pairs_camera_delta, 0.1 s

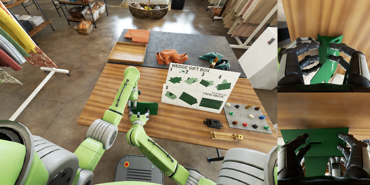R 4 131 764, 6 -32 95, -100 -6 4, 80, tips 18 -48 147, 18 48 147, -18 49 146, -18 -48 146. L -39 78 755, -1 68 73, 7 -73 68, 24, tips 18 21 131, 18 -19 131, -18 -19 130, -18 22 132. Base. Camera 742, 0 -58 -82

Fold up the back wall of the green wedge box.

R: position x=+0 y=-1 z=+2 rotation rx=-0.1 ry=+0.2 rz=+0.2 grip=+1 thumb thumb_x=+0 thumb_y=+1 thumb_z=-1 index index_x=+0 index_y=+0 index_z=+0 middle middle_x=+0 middle_y=-2 middle_z=+1 ring ring_x=+0 ring_y=+0 ring_z=+1 | L: position x=+0 y=+2 z=+1 rotation rx=-0.3 ry=+0.0 rz=+0.0 grip=-3 thumb thumb_x=+0 thumb_y=-3 thumb_z=-1 index index_x=+0 index_y=+1 index_z=+0 middle middle_x=+0 middle_y=+0 middle_z=+0 ring ring_x=+0 ring_y=-3 ring_z=-2 | base forward=+0 left=+0 turn_left=+0.0
